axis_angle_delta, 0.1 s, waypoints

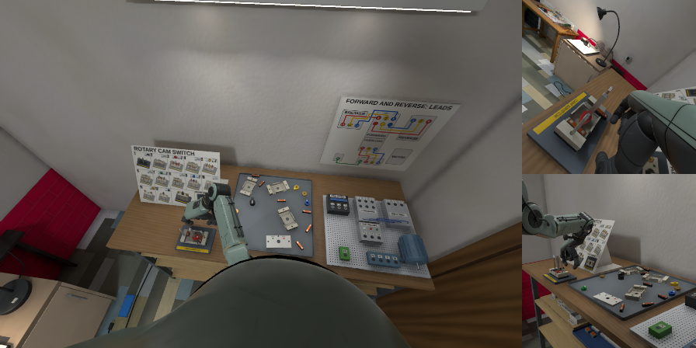R 458 375 40, 0 0 -100, -19 98 0, 39, tips 20 16 139, 20 96 140, 8 52 89, -13 49 79. Base. Camera 103 16 953, 60 13 -79, 21 -98 0

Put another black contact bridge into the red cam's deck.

position: 0.0 -0.3 0.1; rotation: -0.46 -0.10 -0.88 0.9; gripper: 4.0; thumb: 0.0 -0.1 0.2; index: 0.0 0.1 0.2; middle: 0.0 0.0 0.0; ring: 0.0 0.0 0.0
base: 0.1 0.0 0.0
